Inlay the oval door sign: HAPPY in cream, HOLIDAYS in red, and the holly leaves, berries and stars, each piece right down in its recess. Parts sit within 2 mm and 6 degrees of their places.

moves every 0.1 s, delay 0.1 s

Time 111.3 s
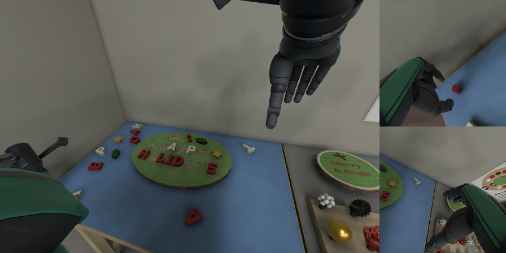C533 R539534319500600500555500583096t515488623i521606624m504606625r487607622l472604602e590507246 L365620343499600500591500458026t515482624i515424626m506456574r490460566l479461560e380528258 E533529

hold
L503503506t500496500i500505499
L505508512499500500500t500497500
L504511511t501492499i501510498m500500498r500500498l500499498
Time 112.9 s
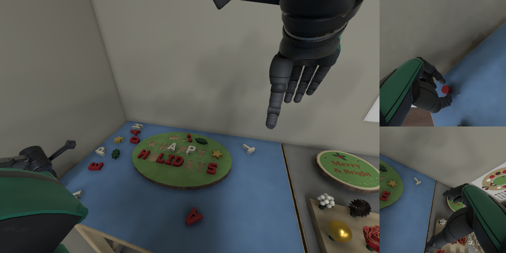C533 R539534319500600500555500583096t515488623i521606624m504606625r487607622l472604602e590507246 L366625346499600499591500458013t515473625i515432625m506456574r490460566l479461559e380530265 E533529

hold
Lt500496500i500505500
Lt500495500i500506500
Lt500498499i500503499
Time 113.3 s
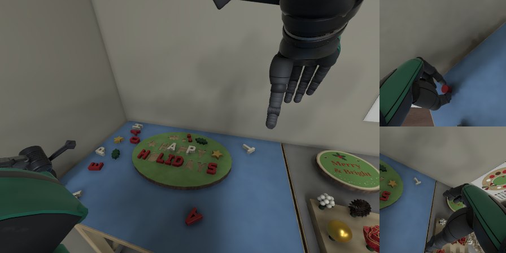C533 R539534319500600500555500583096t515488623i521606624m504606625r487607622l472604602e590507246 L366625346499600499591500458007t515468625i515436626m506456574r490460566l479461560e380530265 E533529

Lt501493498i501506498m500500498r500499498l500500498
Lt501492497i501507497m500500497r500500497
L500494500t501491498i501508498m500500497r500500497l500500497
L501484500m500500497r500500497
L505475502500501500500m500500497r500500497l501500498
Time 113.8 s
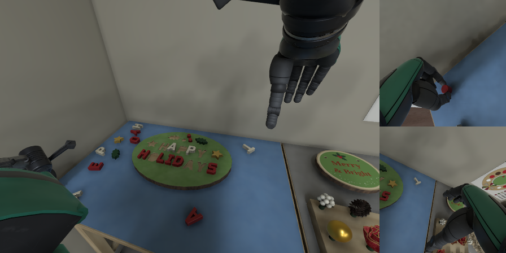C533 R539534319500600500555500583096t515488623i521606624m504606625r487607622l472604602e590507246 L366625346499600499591500458005t515467624i515437625m507456571r490460564l479461557e380530264 E533529

L514471507500503500500m500500497r500500497l501499498e500497492
L528474516500506500500e500501501
L546481526500510500500m500500497r500500497l500500498
L558489533500513500500
